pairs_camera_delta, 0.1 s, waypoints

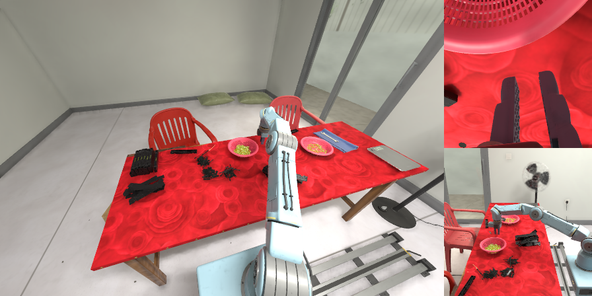R 265 -39 976, 0 78 63, 2 -63 78, 18. Base. Camera 678, 0 -77 -63

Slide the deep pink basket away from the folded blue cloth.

position x=-8 y=+25 z=+20 rotation rx=+0.4 ry=-6.7 rz=-5.6 | base forward=+0 left=+0 turn_left=+0.0
